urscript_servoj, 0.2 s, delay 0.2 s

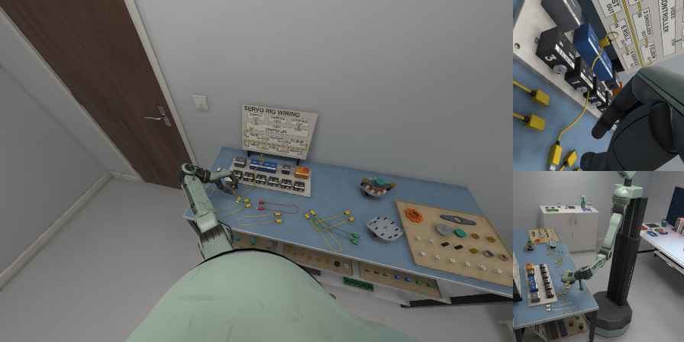R joints -23 32 66 -55 -105 49, 639 46 89, -34 -46 -82, 68 -73 13, 10, tips 20 35 149, 21 76 150, 8 53 89, -14 48 80. Torso joints 698. Base. Head -8 50. Camera 107 -10 854, 64 -9 -76, -13 -99 0
servoj([-0.4036, 0.5533, 1.1451, -0.9673, -1.8390, 0.8485])
rq_move(233)
set_thumb([0.020, 0.035, 0.149])
set_index([0.021, 0.076, 0.150])
set_middle([0.008, 0.053, 0.089])
set_ring([-0.014, 0.048, 0.080])
set_torso([0.698])
set_base([0.000, 0.000, 0.0000])
set_head([-0.1328, 0.8685])

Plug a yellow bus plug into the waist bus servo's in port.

servoj([-0.3533, 0.3685, 1.5492, -0.8411, -1.9192, 1.3635])
rq_move(234)
set_thumb([0.020, 0.037, 0.148])
set_index([0.021, 0.077, 0.150])
set_ring([-0.014, 0.048, 0.079])
set_base([0.000, 0.000, -0.0002])
set_head([-0.1307, 0.8692])
